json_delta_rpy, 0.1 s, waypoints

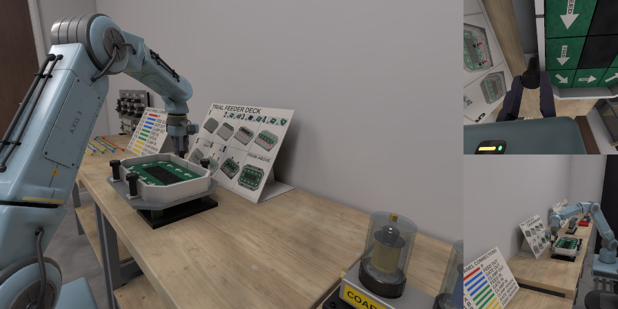R 502 322 119, 0 1 -100, -99 -16 0, 26. Base. Camera 124 -381 315, 64 73 -26, 75 -66 2

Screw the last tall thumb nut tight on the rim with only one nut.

{"arm": {"position": {"x": 2.1, "y": 8.0, "z": -0.5}, "rotation": {"roll": -1.0, "pitch": -0.1, "yaw": -38.7}, "grip": 0.00}, "base": {"forward": 0.1, "left": -0.6, "turn_left": 0.0}}
